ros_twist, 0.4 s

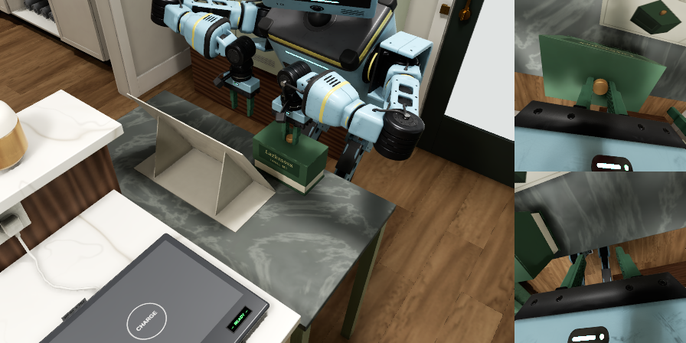R 331 -134 117, 0 0 -100, 2 -100 0, 55. L 371 92 141, 0 0 -100, 2 -100 0, 25. Base. Camera 1226 692 1022, -54 -46 -70, -65 76 0

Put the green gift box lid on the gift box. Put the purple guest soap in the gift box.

right_twist: {linear: {x: 0.000, y: 0.000, z: 0.000}, angular: {x: 0.00, y: 0.00, z: 0.00}}
right_gripper: {position: 0.055}
left_twist: {linear: {x: 0.000, y: 0.000, z: -0.010}, angular: {x: 0.00, y: 0.00, z: 0.00}}
left_gripper: {position: 0.010}
cmd_vel: {linear: {x: 0.000, y: 0.000}, angular: {z: 0.000}}
